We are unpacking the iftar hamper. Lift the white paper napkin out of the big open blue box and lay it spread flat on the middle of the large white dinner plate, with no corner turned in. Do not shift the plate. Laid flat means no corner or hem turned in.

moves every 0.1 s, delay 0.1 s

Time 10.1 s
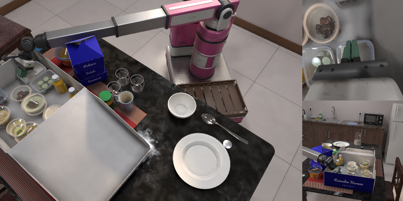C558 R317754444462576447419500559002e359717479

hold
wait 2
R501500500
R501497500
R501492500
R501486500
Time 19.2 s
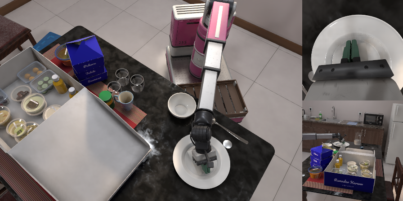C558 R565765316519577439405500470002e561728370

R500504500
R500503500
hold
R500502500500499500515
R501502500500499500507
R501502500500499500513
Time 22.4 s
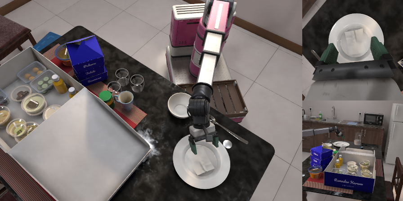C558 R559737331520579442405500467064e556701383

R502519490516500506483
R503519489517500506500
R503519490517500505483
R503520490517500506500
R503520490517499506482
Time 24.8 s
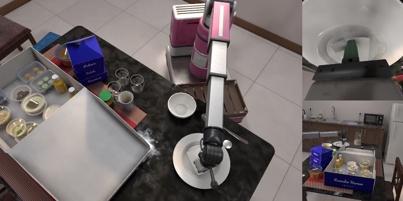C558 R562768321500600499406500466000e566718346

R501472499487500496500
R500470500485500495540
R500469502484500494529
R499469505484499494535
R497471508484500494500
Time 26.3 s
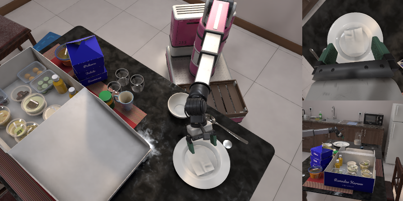C558 R557736333523574437406500466094e553703388

R500499500
hold
hold
hold
hold
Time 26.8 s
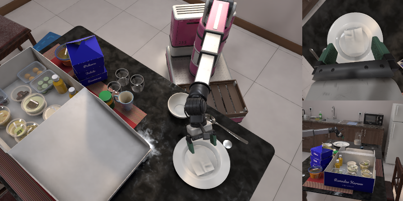C558 R557736333522575437406500466094e553703388

hold
hold
hold
hold
hold
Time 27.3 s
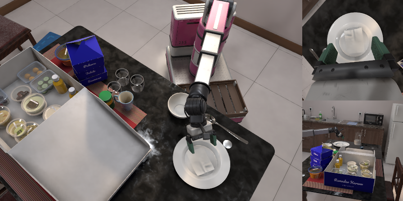C558 R557736333522575437406500466094e553703388

done
